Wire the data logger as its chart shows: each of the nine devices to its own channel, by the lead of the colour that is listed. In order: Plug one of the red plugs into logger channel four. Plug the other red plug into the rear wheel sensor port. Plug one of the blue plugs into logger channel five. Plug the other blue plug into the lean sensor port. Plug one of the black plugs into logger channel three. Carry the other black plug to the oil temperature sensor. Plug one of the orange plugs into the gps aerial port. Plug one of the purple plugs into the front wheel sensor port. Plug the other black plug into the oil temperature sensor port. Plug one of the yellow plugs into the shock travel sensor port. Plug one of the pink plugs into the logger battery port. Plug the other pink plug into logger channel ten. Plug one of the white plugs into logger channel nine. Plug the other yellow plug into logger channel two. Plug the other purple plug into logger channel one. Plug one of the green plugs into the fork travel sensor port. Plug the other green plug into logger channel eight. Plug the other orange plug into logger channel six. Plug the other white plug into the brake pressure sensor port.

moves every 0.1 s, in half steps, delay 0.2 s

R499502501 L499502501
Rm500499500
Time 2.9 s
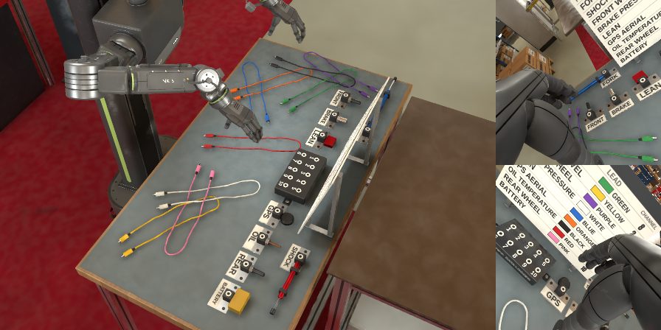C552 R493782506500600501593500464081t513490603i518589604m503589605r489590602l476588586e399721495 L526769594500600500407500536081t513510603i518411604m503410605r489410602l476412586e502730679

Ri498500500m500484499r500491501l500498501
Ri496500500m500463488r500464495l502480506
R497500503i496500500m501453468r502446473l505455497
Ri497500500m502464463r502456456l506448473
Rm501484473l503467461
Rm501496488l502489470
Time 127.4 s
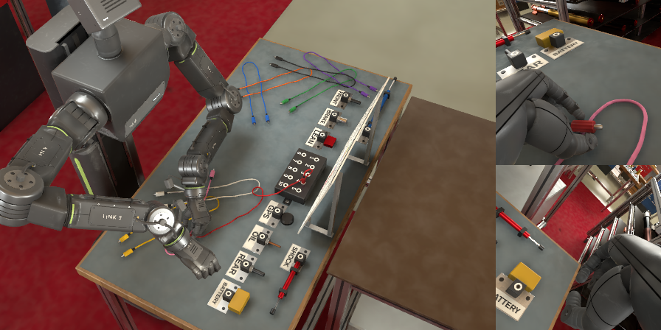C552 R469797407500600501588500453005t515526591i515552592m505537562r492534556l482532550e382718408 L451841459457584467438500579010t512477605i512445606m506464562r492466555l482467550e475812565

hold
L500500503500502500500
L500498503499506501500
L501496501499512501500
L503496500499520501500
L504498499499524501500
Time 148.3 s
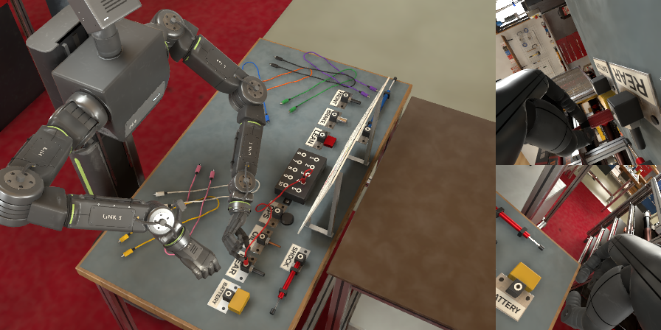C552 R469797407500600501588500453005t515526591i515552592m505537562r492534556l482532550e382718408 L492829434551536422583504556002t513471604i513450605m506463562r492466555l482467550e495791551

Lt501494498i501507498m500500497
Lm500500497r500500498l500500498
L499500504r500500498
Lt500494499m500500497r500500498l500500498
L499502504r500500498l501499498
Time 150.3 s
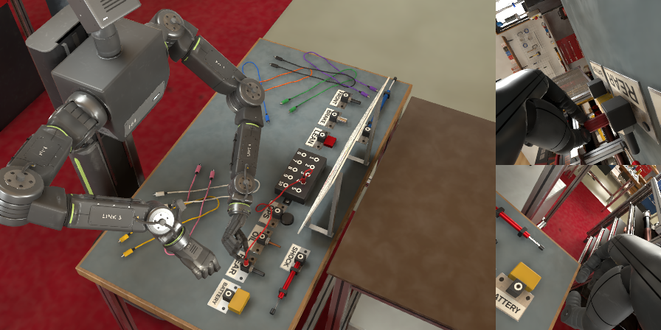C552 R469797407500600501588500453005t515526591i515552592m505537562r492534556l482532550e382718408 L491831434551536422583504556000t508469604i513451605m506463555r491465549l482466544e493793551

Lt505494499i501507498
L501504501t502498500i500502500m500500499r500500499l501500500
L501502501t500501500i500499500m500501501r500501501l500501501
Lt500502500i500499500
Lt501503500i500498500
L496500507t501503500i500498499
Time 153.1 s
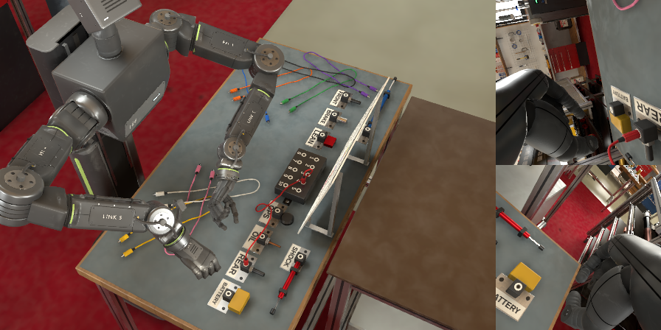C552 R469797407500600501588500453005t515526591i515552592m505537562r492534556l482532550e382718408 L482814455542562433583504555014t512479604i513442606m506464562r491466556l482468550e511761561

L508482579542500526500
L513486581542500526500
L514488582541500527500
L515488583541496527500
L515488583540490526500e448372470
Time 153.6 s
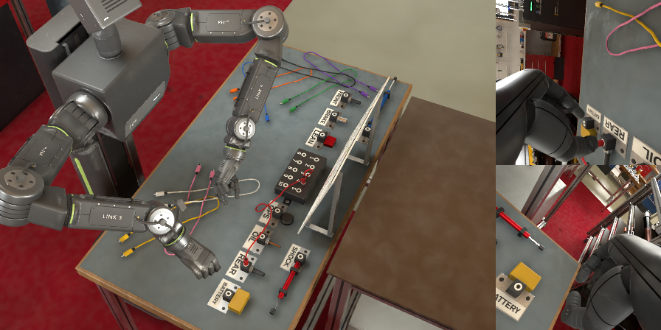C552 R469797407500600501588500453005t515526591i515552592m505537562r492534556l482532550e381718408 L483811473527585455583503556014t512479604i513442606m506464562r491466556l482468550e511728559

L517490582538484527500e467420501
L515492581537480526500e489462534
L517498579535478527500e501486549
L517502576534474526500e508500559
L518502575530472524500e511510568
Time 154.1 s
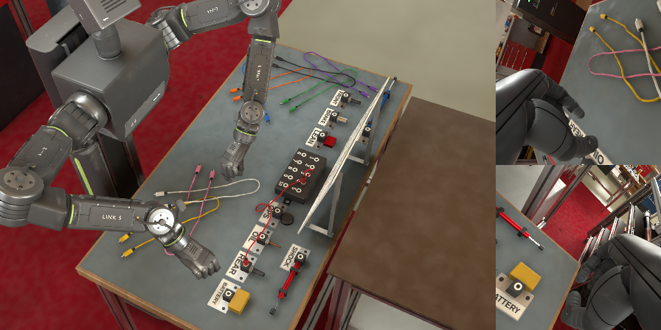C552 R469797407500600501588500453005t515526591i515552592m505537562r492534556l482532550e382718408 L486809491512598482576503565014t512479604i513442606m506464562r491466556l482468550e506712562

L520500574527470524500e511516576
L521502572524468524500e508522582
L520504571521466524500e506526582
L517506568518464524500e503528585
L515506566516462524500e497532588
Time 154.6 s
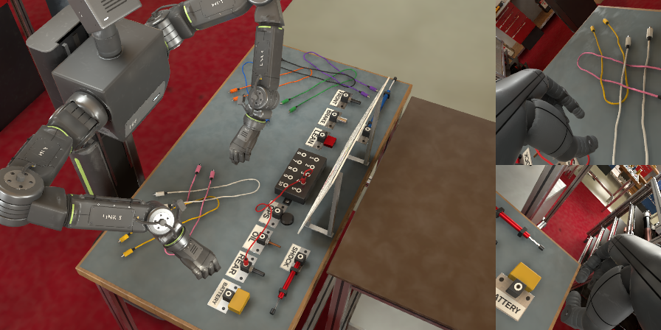C552 R469797407500600501588500453005t515526591i515552592m505537562r492534556l482532550e381718408 L490809507495600501558502582014t512479604i513442606m506464562r491466556l482468550e508717579

L515504566513462524500e493534592
L515504566511462523500e484536595
L515506566510460521500
L517510565507460521500
L517510562506458520500
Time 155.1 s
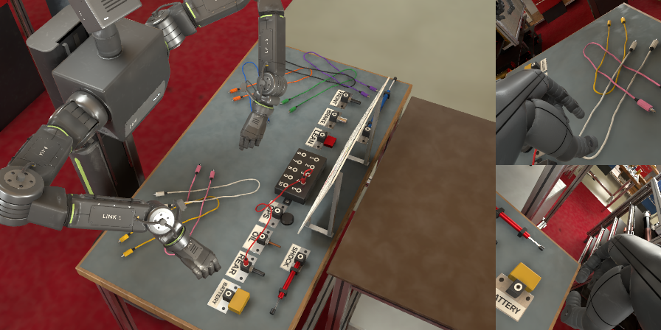C552 R469797407500600501588500453005t515526591i515552592m505537562r492534556l482532550e381718408 L493810520477597507534502594014t512479604i513442606m506464562r491466556l482468550e507723595

L517512562506458520500
L515512564504458518500
L514510562503458517500
L513510564500458514500
L513510561499456513500
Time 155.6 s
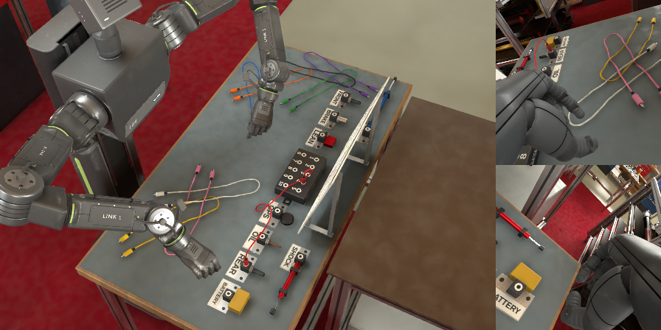C552 R469796407500600501588500453005t515526591i515552592m505537562r492534556l482532550e381718408 L497812535461592499500501600014t512479604i513442606m506464562r491466556l482468550e497735620

L510512561499456513500
L511510559497454511500
L511512559497454508500e409554562
L513514558499454507500e414538552
L511514557500456506500e422520541
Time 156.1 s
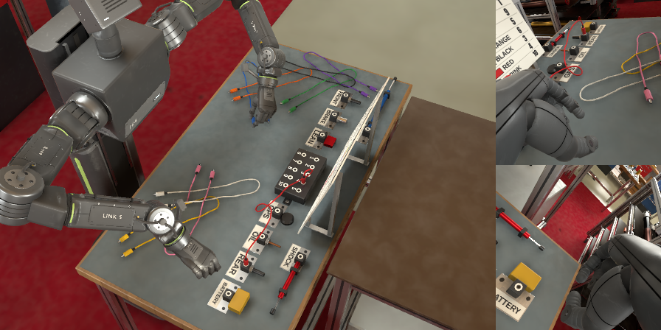C552 R469796407500600501588500453005t515526591i515552592m505537562r492534556l482532550e381718408 L500813547455588484469501595014t512479604i513442606m506464562r491466556l482468550e482746635

L513514555500454503500e425508535
L513514555500454500500e429496531
L508514557500454500500e433486527
L507516555500456500500e442476521
L506516551500456500500e462454513
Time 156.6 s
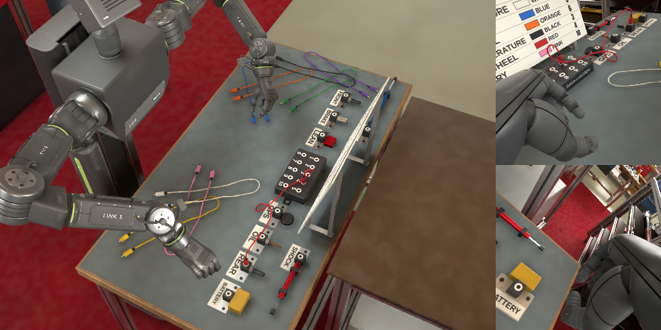C552 R469796407500600501588500453005t515526591i515552592m505537562r492534556l482532550e382718408 L503816560462586467435501576014t512479604i513442606m506464562r491466556l482468550e462751645

Re500498500 L508516548501456499500e489428503
L510516547501454499500
L510518547500454500500
L510514547500454500500
L506520548500454500500e516446487
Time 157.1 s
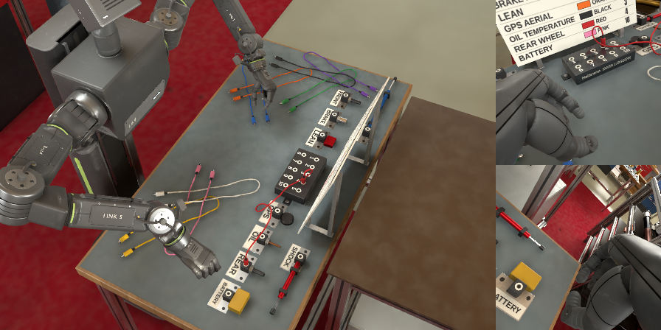C552 R469797407500600501588500453005t515526591i515552592m505537562r492534556l482532550e382718407 L506819570476586456413501550014t512479604i513442606m506464562r491466556l482468550e458737646

L506524548503454500500e510462490
L506528548503452500500
L504532547501452501500e493500501
L506534542500454500500
L506538537500458500500e497520506
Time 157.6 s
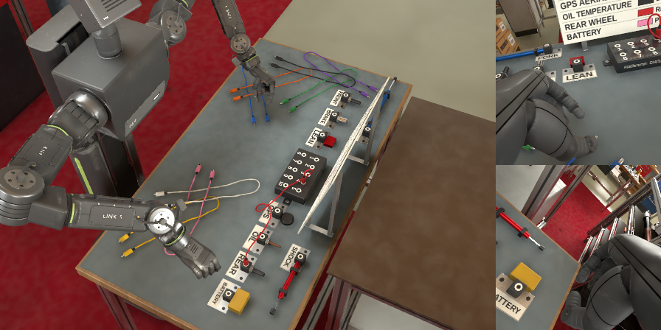C552 R469796407500600501588500453005t515526591i515552592m505537562r492534556l482532550e382718407 L508824580492586450401500517014t512479604i513442606m506464562r491466556l482468550e460731644

L506542531501464499500
L506544523501470499500
L501540513500480500500
L500534506501488501500
L499522501
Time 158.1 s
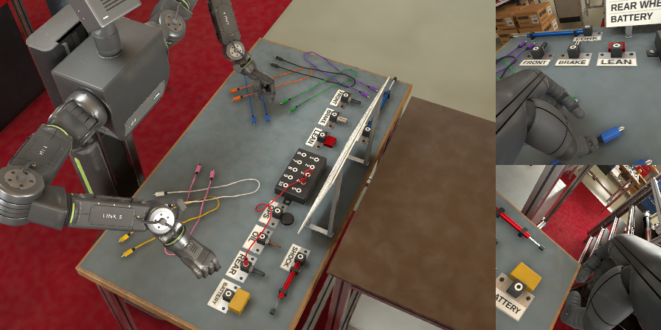C552 R469796407500600501588500453005t515526591i515552592m505537562r492534556l482532550e382718407 L510832586505586450400501492014t512479604i513442606m506464562r491466556l482468550e461736645

hold
hold
hold
L499506496
L499510490
L500516483
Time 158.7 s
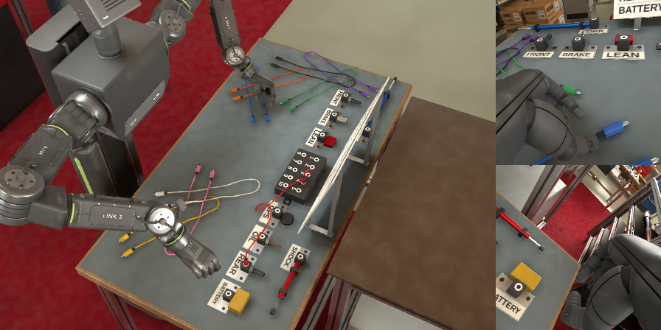C552 R469796407500600501588500453005t515526591i515552592m505537562r492534556l482532550e382718407 L510835586506587451401500488014t512479604i513442606m506464562r491466556l482468550e464739644

L500520477
L500524475
L500528475
L500528480
L500526486500500497500
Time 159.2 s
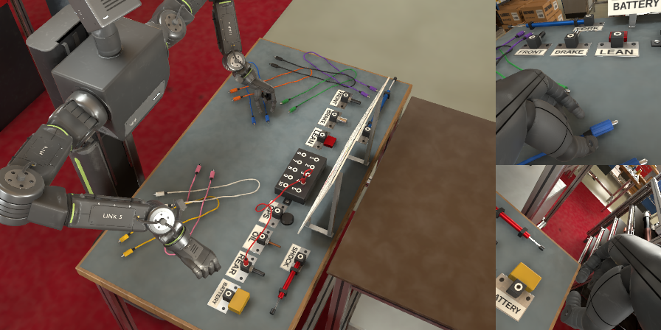C552 R469796407500600501588500453005t515526591i515552592m505537562r492534556l482532550e382718407 L511839581506587450401500488014t512479604i513442606m506464562r491466556l482468550e469744642

L500520492
L500514494
L500508497500498500500
hold
hold
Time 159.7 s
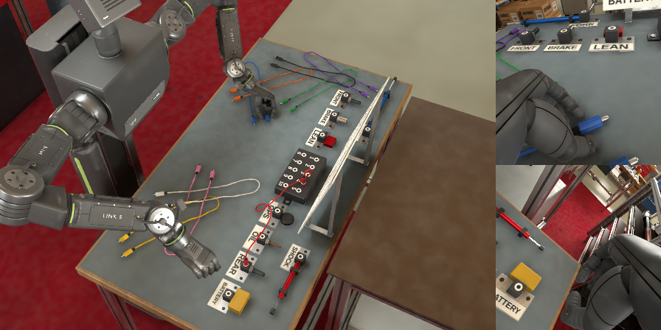C552 R469796407500600501588500453005t515526591i515552592m505537562r492534556l482532550e382718407 L511843579507587450401501488013t513479604i513442606m506464562r491466556l482468550e472747641

Lt500496500i500506499
Li500506500
Lt500496500i500506500
Lt498496500i500505500
Lt499496500i501507500
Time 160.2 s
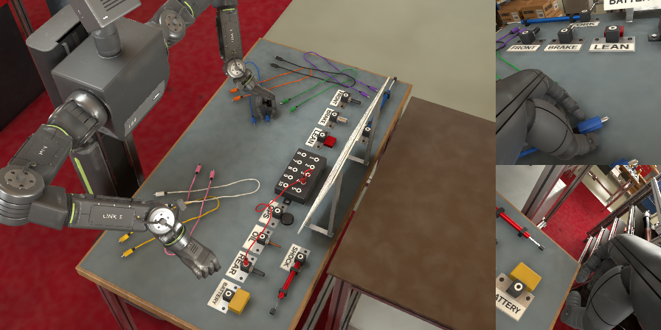C552 R469797407500600501588500453005t515526591i515552592m505537562r492534556l482532550e382718407 L511843579507587451401501488009t514476604i513446606m506464562r491466556l482468550e472747641

Lt499496500i501508499
Lt499495500i501508499
Lt499498500
Lt499495499i501507498m500500499r500500499l500499500
Lt499494498i501509497m500500497r500500497l500499498
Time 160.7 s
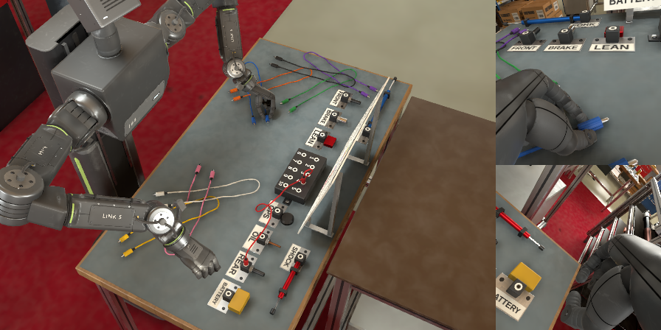C552 R469796407500600501588500453005t515526591i515552592m505537562r492534556l482532550e382718407 L511843579507587451401501488003t514473605i513450606m506464562r491466556l482468550e472747641

hold
Lm500500497
L497508500i501507498m500500497r500500498l500500498
L496512501
L496514501
Lm500499498r500499498l500499499
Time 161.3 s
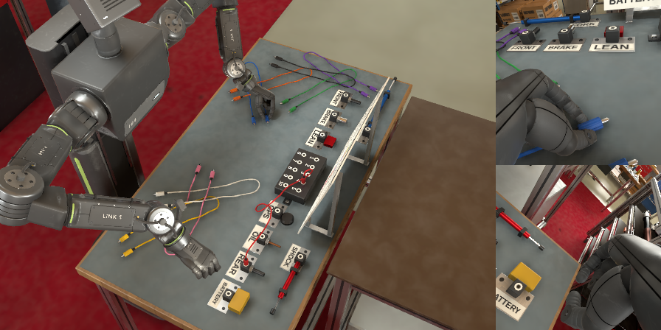C552 R469796407500600501588500453005t515526591i515552592m505537562r492534556l482532550e382718407 L511843579507587450401501488003t514473605i513452606m506464558r491466552l482467547e472747641

L497516500
hold
hold
hold
hold
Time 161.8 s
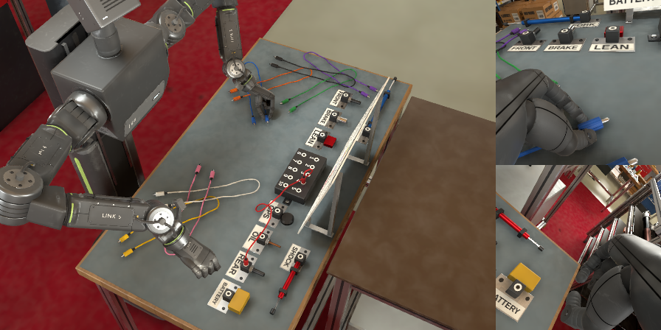C552 R468796407500600501588500453005t515526591i515552592m505537562r492534556l482532550e382718408 L511843579507587450401502488003t514473605i514452606m506463556r491465550l482466546e472748641

L497510500
L494504503
L487496510
L479488518500498500500
L470484527500492500500
L465486532500488500500t501495499i501506498
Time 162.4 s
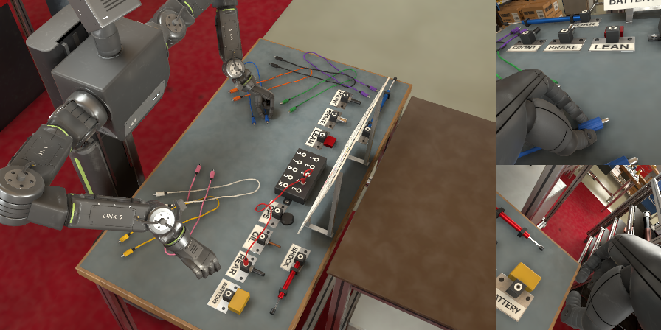C552 R469797407500600501588500453005t515526591i515552592m505537562r492534556l482532550e382718407 L510842580507587451401501488003t513473605i513452606m506463556r491465550l482466546e471746642

L462492535500484500500m500501501
L463498534500484500500
L465504532500486500500r500500501e477488508
L466508531500490500500e469496511
L470514527e465502513
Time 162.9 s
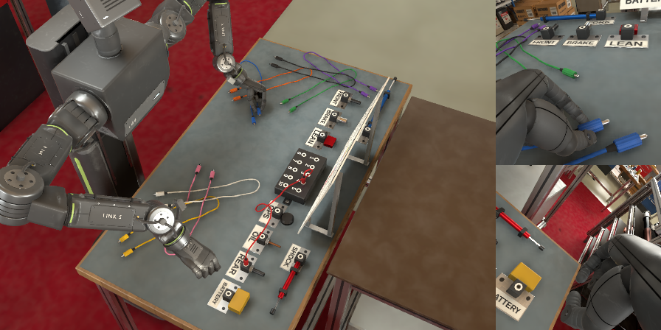C552 R469796407500600501588500453005t515526591i515552592m505537562r492534556l482532550e382718407 L504840586511587451402501479003t513473605i513452606m506463556r491465550l482466546e467742643

Re503492500 L477516520500496500500e467508513
L484518513
L492516506e490508504
hold
hold
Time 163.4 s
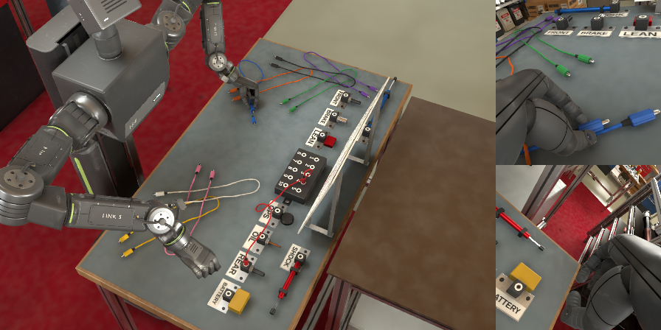C552 R469796407500600501588500453005t515526591i515552592m505537562r492534556l482532550e382718408 L498842592514587452404501474003t513473605i513452606m506464557r491465551l482466546e462743645

L497506500
hold
hold
Lt499494499i501508498
L499502499t499493498i501509497r500500499
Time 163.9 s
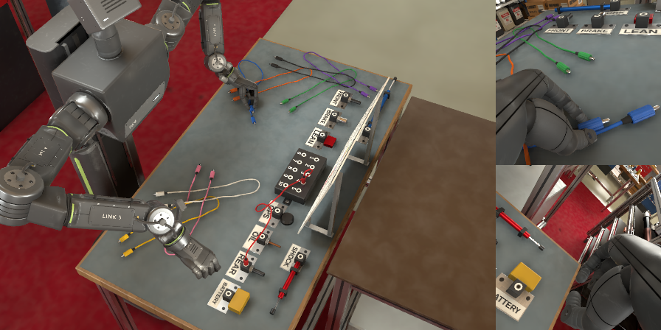C552 R469796407500600501588500453005t515526591i515552592m505537562r492534556l482532550e382719408 L498843592514587452403501474003t514473605i514451606m506464557r491465551l482466546e461744645

L499494496500502500500
L500484489500506500500m500499499
L500472480500512500500i501508498
L499468467500520500500t500494498i501507498
L501468456499530499500m500500501
L503472446497536500500
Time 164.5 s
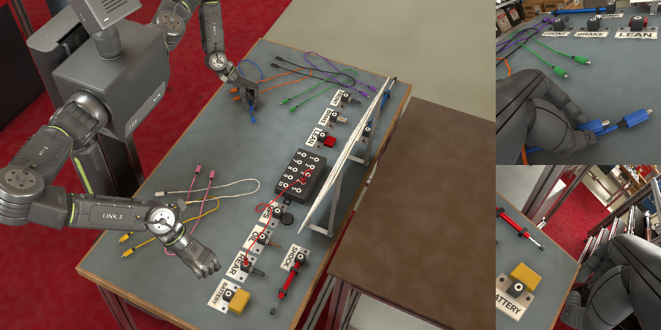C552 R469796407500600501588500453005t515526591i515552592m505537562r492534556l482532550e382719408 L498840590512587452403501477003t512473605i513452606m506463556r491466550l482466546e459743646

L503476441497542500500r500500501
L502478436500544500500
L499480434500544500500
L499484431500544500500
L497486429499544499500
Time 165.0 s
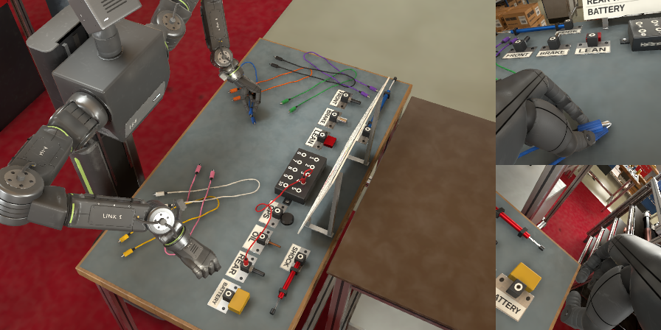C552 R469796407500600501588500453005t515526591i515552592m505537562r492534556l482532550e382719408 L498833577497587450400501507003t512473605i513453606m506463557r492466551l482466546e460741646

L497488426499544499500
L497490426499544501500
L496494422499544501500
L497498418500544500500
L496500411499542499500
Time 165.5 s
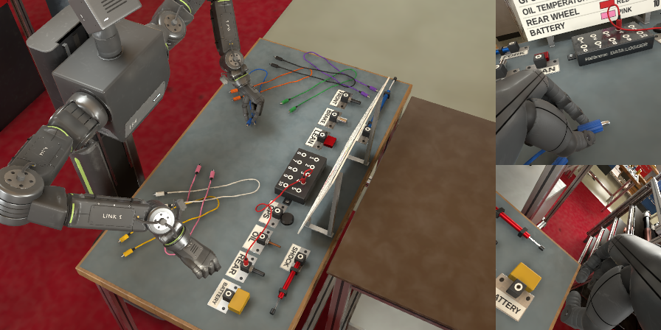C552 R469796407500600501588500453005t515526591i515552592m505537562r492534556l482532550e381719408 L498830561481587454408500539003t512473605i513453606m506463557r492466551l482466546e469744642

L494500407499542499500
L492502404499538501500e550564462
L490504402499532501500
L489506398500522500500
L486510395500512500500t501493498
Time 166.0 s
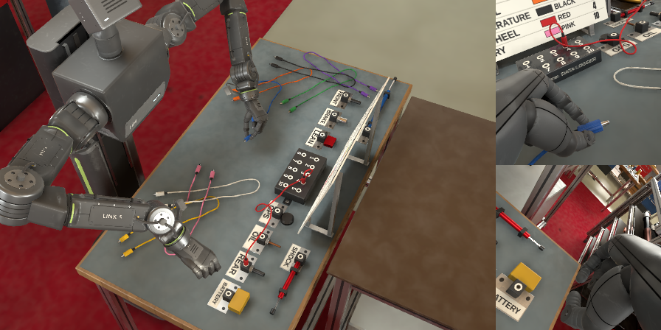C552 R469796407500600500588500453005t515526591i515552592m505537562r492534556l482532550e382718408 L497830541467586462424500565003t512473604i513453606m506463557r492466551l482466546e481757635

L486516398500506500500t501492498i501507498r500500499
L486524404e541572431
L489532418m500500499r500499499
L490534434i501508497
L492532455
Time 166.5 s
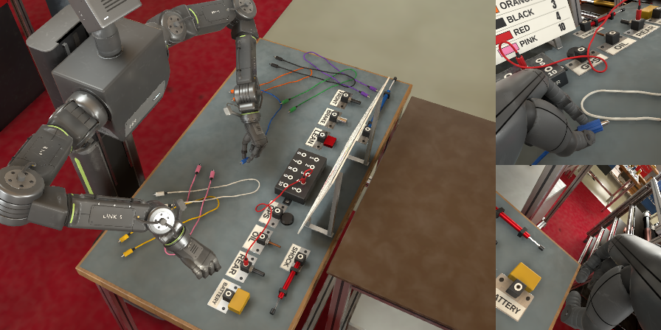C552 R469796407500600501588500453005t515526591i515552592m505537562r492534556l482532550e382718408 L494834519464586465430500572002t512473604i513453606m506463557r492466550l482466546e490773620

L490528473
L493522487
Lt501494499i501506499
Lm500500501
Li501506498
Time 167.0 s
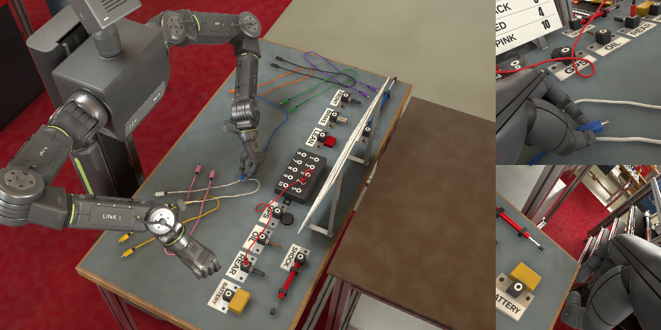C552 R469796407500600501588500453005t515526591i515552592m505537562r492534556l482532550e381718408 L492839511464586465430500571002t512473604i513453606m506463556r492465550l482466546e491780615

Lr500501501
hold
hold
L499506501
L499510504
